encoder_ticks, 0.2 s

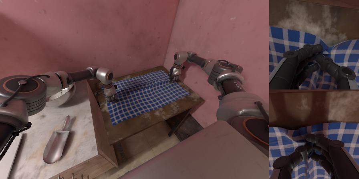R joints 73 58 -83 42 -91 79 -20, 601 -624 22, -2 -1 -100, -100 -5 2, 0, tips 0 -12 145, 23 -7 143, 0 5 147, -23 -2 145. L joints 90 -5 -121 50 -68 68 53, 604 -63 24, -2 0 -100, 100 6 -2, 0, tips 0 12 144, 23 7 142, 0 -4 148, -23 5 144. Torso joints 711. Base. Head -24 46. Camera 124 -33 602, 64 -28 -72, -41 -91 0
2876,2708,1101,2522,1015,2943,1824,0,0,-12,145,23,-7,143,0,5,147,-23,-2,145,3076,1987,672,2614,1279,2818,2657,0,0,12,144,23,7,142,0,-4,148,-23,5,144,711,0,0,2048,1774,2570

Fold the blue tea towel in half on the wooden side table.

2899,2708,1102,2522,1007,2966,1825,0,0,7,135,23,-9,142,0,-8,142,-23,-7,142,3093,1992,681,2617,1286,2835,2654,0,0,-5,135,23,7,141,0,10,141,-23,10,141,711,0,0,2048,1776,2569
